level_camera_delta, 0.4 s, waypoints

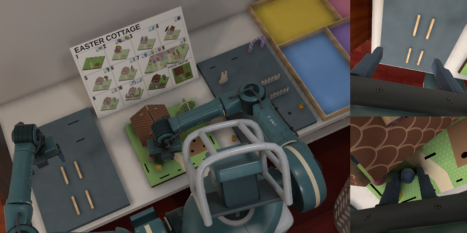R -95 1580 686, 0 100 0, 99 0 16, 31. L -457 1398 588, 0 100 0, 91 0 41, 90. Base. Camera 1614, -4 88 47, 100 4 0

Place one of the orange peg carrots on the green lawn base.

R500475500500500499500 L500499500500500500500 B500500500
